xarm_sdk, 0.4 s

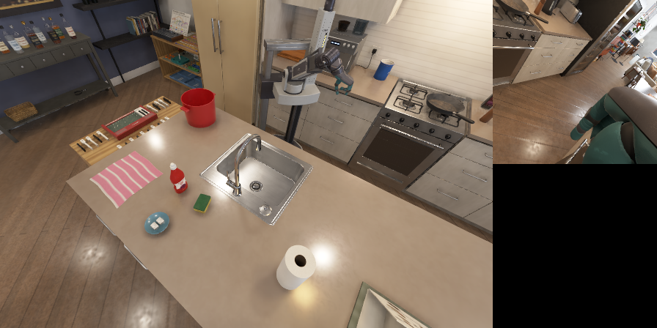R 535 114 1301, 4 8 -100, 38 92 8, 16, tips 15 23 122, 15 72 123, 6 37 87, -9 31 79, -18 32 70. Base. Camera 1543 -590 1932, -64 10 -76, 13 99 2
arm.set_servo_cartesian([534.8, 114.1, 1300.7, 175.2, 0.2, 157.3])
arm.set_gripper_position(144)
arm.move_thumb(14.6, 23.4, 121.9)
arm.move_index(15.2, 71.8, 122.6)
arm.move_middle(6.3, 36.5, 86.6)
arm.move_ring(-8.9, 31.3, 78.9)
arm.move_little(-17.8, 32.2, 70.2)
base.move(0.0, 0.0, 0.0)

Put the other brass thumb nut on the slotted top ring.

arm.set_servo_cartesian([533.5, 113.9, 1301.3, 175.2, 0.2, 157.3])
base.move(89.2, 93.8, -0.7)
